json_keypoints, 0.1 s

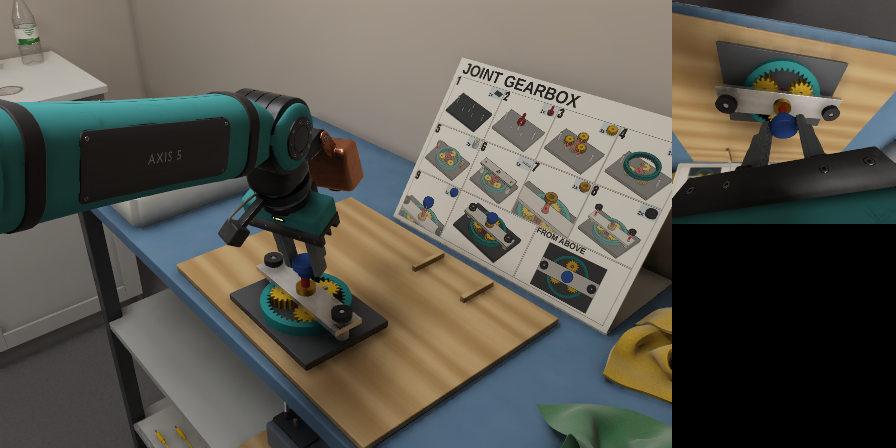R 527 48 101, 30 3 -95, -10 100 0, 34. Camera -35 -408 591, 70 50 -51, 58 -81 -1
{"arm": {"points": [490.7, 44.4, 215.9, 529.2, 20.9, 101.4, 523.9, 74.9, 101.4]}}

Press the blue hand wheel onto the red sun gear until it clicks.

{"arm": {"points": [490.2, 44.6, 212.2, 528.3, 25.5, 97.8, 523.8, 70.9, 97.8]}}
